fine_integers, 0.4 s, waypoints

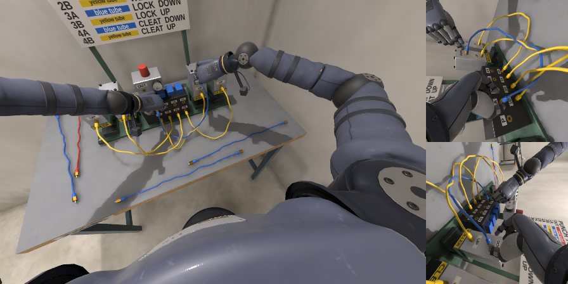R 645 -141 223, 74 9 -67, -12 99 0, 15, tips 15 26 124, 15 68 125, 6 43 71, -10 41 63, -22 40 57. L 628 82 127, 53 10 -84, -19 98 0, 15, tips 15 -25 125, 15 -69 125, 7 -43 72, -10 -41 64, -22 -40 58. Base. Camera 116 -21 600, 50 -16 -85, -30 -95 0
64533,-14117,22280,-1383,22985,623,1461,1524,2622,12387,1517,6825,12536,631,4341,7052,-982,4086,6319,-2154,3963,5736,62802,8154,12727,-2509,25558,720,1518,1494,-2547,12456,1526,-6871,12522,664,-4258,7189,-1018,-4083,6427,-2166,-3985,5817,0,0,0

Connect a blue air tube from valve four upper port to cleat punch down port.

58083,-25720,21054,3950,22709,-1881,1485,1502,2599,12388,1507,6791,12529,637,4325,7417,-981,4079,6576,-2064,3861,5927,55160,4851,16302,-7719,24180,2901,1522,1536,-2513,12430,1524,-6837,12520,666,-4377,7457,-1018,-3986,6582,-2074,-3881,5996,5,0,0
